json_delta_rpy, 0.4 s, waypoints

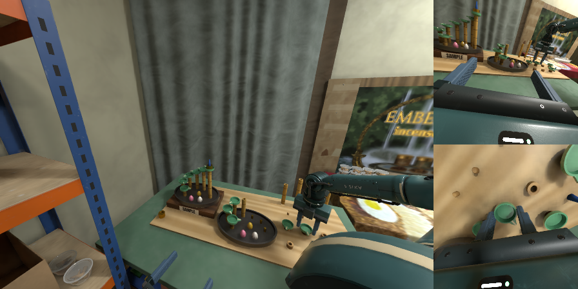R 235 -610 41, 0 0 -100, -99 -12 0, 43. L 344 -156 111, 33 -94 7, -94 -34 0, 110. Base. Head -38 18. Camera 103 -57 529, 75 -58 -31, -61 -79 0

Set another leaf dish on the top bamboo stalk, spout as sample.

{"right": {"position": {"x": -0.8, "y": 0.3, "z": 8.0}, "grip": 0.37}}
